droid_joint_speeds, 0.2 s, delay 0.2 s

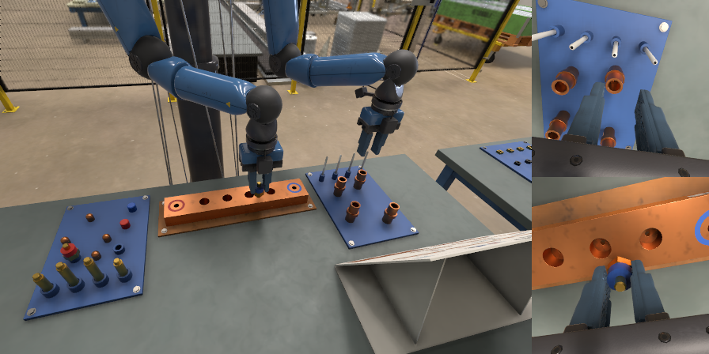R joints -44 21 71 0 -93 44, 431 117 78, 0 -1 -100, 0 100 -1, 25. L joints 35 6 101 0 -107 -35, 398 440 129, 0 0 -100, -1 100 0, 34. Torso joints 845. Base. Camera 912 -15 539, -72 22 -65, 25 97 5

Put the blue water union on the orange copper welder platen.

[-0.29, 0.48, -0.82, 0.00, 0.34, 0.29, 0.86, 0.00, 0.00, 0.00, 0.00, 0.00, 0.00, 0.63, 0.000, 0.000, 0.000, 0.00]
